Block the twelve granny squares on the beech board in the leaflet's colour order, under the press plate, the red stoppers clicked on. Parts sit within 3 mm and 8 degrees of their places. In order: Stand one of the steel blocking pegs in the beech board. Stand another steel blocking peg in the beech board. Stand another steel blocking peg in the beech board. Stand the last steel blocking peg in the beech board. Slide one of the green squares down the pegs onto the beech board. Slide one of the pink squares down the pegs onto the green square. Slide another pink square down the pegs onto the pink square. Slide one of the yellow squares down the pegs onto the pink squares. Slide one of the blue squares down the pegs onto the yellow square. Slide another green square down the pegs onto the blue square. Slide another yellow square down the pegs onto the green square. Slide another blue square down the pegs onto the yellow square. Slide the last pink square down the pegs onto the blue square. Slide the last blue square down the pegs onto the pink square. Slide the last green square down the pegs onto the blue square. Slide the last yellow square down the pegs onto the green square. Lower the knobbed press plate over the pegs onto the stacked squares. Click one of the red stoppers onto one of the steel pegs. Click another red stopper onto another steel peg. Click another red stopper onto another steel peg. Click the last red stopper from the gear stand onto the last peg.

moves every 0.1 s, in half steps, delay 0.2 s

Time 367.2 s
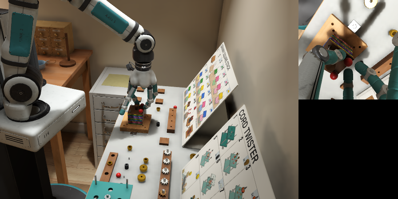C530 R499645492500600500594500466025t500480647i611464631m512516647r488517646l388464630e415528471

R497478501l499500500
R498470499
R503466499t500501500i502499498m500499500r501499500
R514472511500498500500i502499498
R531482526500496500500
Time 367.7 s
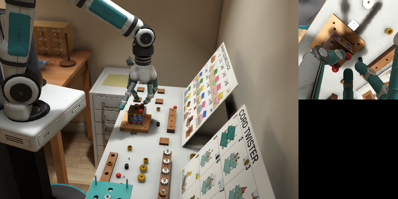C530 R499638492500600500594500466024t500480647i612464630m512516647r488517646l387463629e412527470

R547496539500494500500i501500499
R557506545500492500500
R561512550500492500500
R562512555501492498500
R564510556501492498500
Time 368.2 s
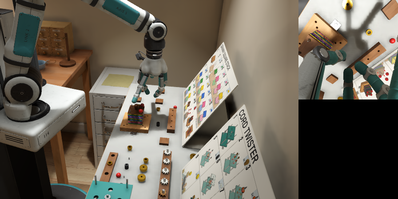C530 R512637503499600500596500472023t500481647i613464629m512515647r489516646l387464629e425531475

R566508557501492498500
R563514554501492498500
R556524547501492498500
R540542530
R525558513
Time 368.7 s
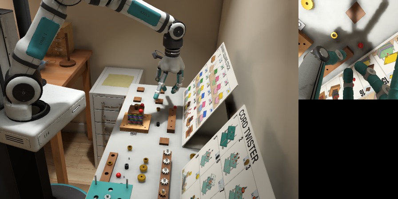C530 R528641517500600500598500479023t500481647i613464629m512515647r489516646l387464629e439538482

R513560501
R508556498
R504546498
R501538498
R499524497
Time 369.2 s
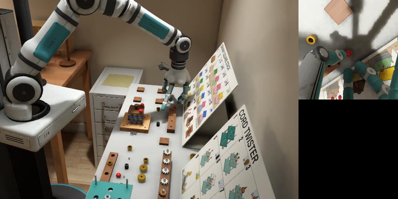C530 R535657520500600500598500480023t500481647i613464629m512515647r489516646l387464629e450546487

R497512498
R498502499
hold
hold
hold
R497498498
